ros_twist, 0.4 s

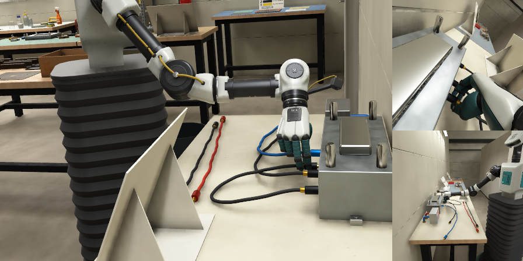R 422 -618 57, 9 -4 -100, -44 -90 0, 11, tips 14 32 124, 24 59 125, 5 57 126, -10 42 56, -22 42 51. Base. Camera 18 -1734 521, 12 95 -29, 98 -16 -9

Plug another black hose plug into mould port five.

twist: {linear: {x: 0.025, y: -0.006, z: 0.002}, angular: {x: 0.00, y: 0.01, z: 0.01}}
gripper: {position: 0.000}
thumb: {thumb_x: 0.000, thumb_y: 0.000, thumb_z: 0.000}
index: {index_x: 0.000, index_y: 0.000, index_z: 0.000}
middle: {middle_x: 0.000, middle_y: 0.000, middle_z: 0.000}
ring: {ring_x: 0.000, ring_y: 0.000, ring_z: 0.000}
little: {little_x: 0.000, little_y: 0.000, little_z: 0.000}
cmd_vel: {linear: {x: 0.000, y: 0.000}, angular: {z: 0.000}}
